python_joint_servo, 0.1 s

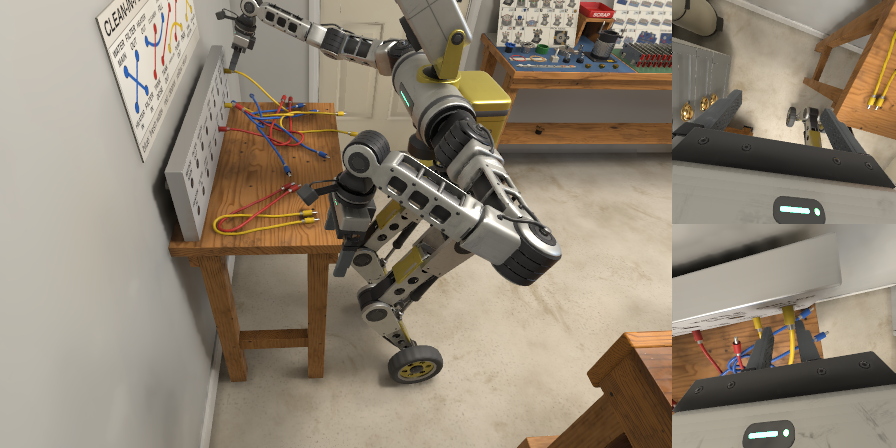R joints 69 58 -37 53 63 -88 -11, 554 -565 963, 39 -3 -92, -7 -100 0, 31. L joints 116 91 -93 124 -83 100 -146, 337 380 1011, 20 0 -98, 0 -100 0, 110. Torso joints 356. Base. Camera 442 920 1590, -14 -71 -69, -99 15 4
right.servo_j([1.211, 1.009, -0.637, 0.926, 1.093, -1.528, -0.192])
right.gripper.move(0.031)
left.servo_j([2.031, 1.582, -1.623, 2.161, -1.455, 1.748, -2.554])
left.gripper.move(0.110)
torso.move(0.356)
base.move(0.000, 0.000, 0.000)

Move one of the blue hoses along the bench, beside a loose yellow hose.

right.servo_j([1.078, 1.146, -0.633, 1.246, 1.199, -1.547, 0.015])
left.servo_j([2.031, 1.582, -1.623, 2.159, -1.455, 1.749, -2.555])
